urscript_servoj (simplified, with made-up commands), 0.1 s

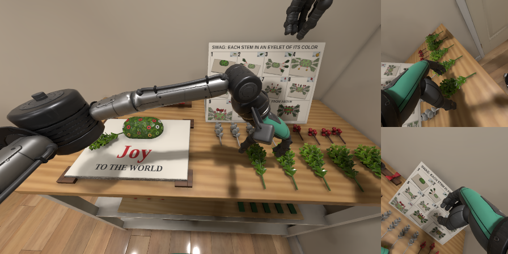R joints 108 45 -44 90 68 -101 24, 600 -240 1121, 9 2 -100, 98 16 9, 22, tips 15 29 125, 21 65 125, 4 66 125, -12 66 122, -28 68 109. L joints 102 9 -81 95 88 -62 -8, 433 -186 867, 5 0 -100, 2 100 0, 85, tips 15 3 125, 24 -97 125, 6 -97 125, -10 -40 66, -21 -39 60. Torso joints 131. Base. Head 2 28. Camera 214 3 1167, 72 3 -69, 3 -100 -1
right: servoj([1.8925, 0.7882, -0.7651, 1.5670, 1.1881, -1.7585, 0.4241])
right: rq_move(197)
right: set_thumb([0.015, 0.029, 0.125])
right: set_index([0.021, 0.065, 0.125])
right: set_middle([0.004, 0.066, 0.125])
right: set_ring([-0.012, 0.066, 0.122])
right: set_little([-0.028, 0.068, 0.109])
left: servoj([1.7744, 0.1609, -1.4107, 1.6526, 1.5369, -1.0778, -0.1327])
left: rq_move(30)
left: set_thumb([0.015, 0.003, 0.125])
left: set_index([0.024, -0.097, 0.125])
left: set_middle([0.006, -0.097, 0.125])
left: set_ring([-0.010, -0.040, 0.066])
left: set_little([-0.021, -0.039, 0.060])
set_torso([0.131])
set_base([0.000, 0.000, 0.0000])
set_head([0.0291, 0.4824])

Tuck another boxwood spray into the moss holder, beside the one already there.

right: set_thumb([0.015, 0.028, 0.125])
right: set_index([0.021, 0.065, 0.126])
right: set_ring([-0.012, 0.065, 0.122])
left: servoj([1.7675, 0.1618, -1.4159, 1.6531, 1.5306, -1.0721, -0.1340])
left: rq_move(29)
left: set_ring([-0.010, -0.040, 0.065])
left: set_little([-0.022, -0.039, 0.059])
